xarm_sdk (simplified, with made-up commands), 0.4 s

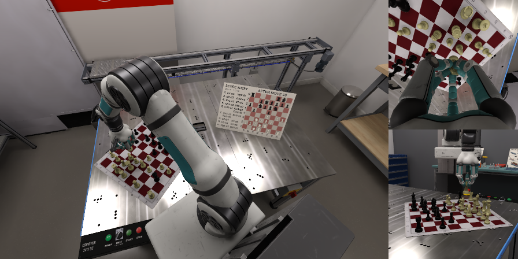R 599 145 158, 1 0 -100, 100 0 1, 16, tips 0 -16 145, 9 -3 146, 9 11 146, -12 13 145, -12 -3 146. Base. Camera 4 143 902, 50 -36 -78, -58 -81 0
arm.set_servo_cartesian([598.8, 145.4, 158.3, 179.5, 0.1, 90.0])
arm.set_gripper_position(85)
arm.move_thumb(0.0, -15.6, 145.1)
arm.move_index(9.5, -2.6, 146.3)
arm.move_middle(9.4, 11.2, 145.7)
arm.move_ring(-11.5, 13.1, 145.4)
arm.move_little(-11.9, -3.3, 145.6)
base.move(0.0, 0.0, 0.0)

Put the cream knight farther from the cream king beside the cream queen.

arm.set_servo_cartesian([520.4, 168.4, 136.6, 179.9, 0.1, 101.5])
arm.set_gripper_position(5)
arm.move_thumb(0.0, -8.1, 141.0)
arm.move_index(-5.6, 2.2, 136.2)
arm.move_middle(-0.5, 1.1, 137.6)
arm.move_ring(-1.7, 3.4, 138.1)
arm.move_little(2.2, 0.3, 136.8)
base.move(0.1, 0.0, 0.0)
